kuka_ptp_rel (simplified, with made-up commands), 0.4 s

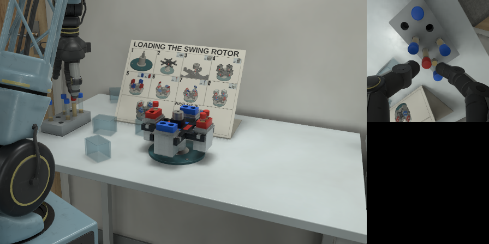R joints -17 23 36 103 -15 56 -11, 505 452 130, 2 5 -100, 36 93 5, 25, tips 0 -25 176, 30 122 159, 0 23 178, -30 125 156. Torso joints 321. Base. Camera -213 -663 514, 70 61 -36, 67 -74 3

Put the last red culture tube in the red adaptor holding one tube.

PTP_REL {A1 -0.34, A2 0.63, A3 -0.31, A4 0.54, A5 -0.49, A6 -1.07, A7 0.43}
GRIP(25.1)
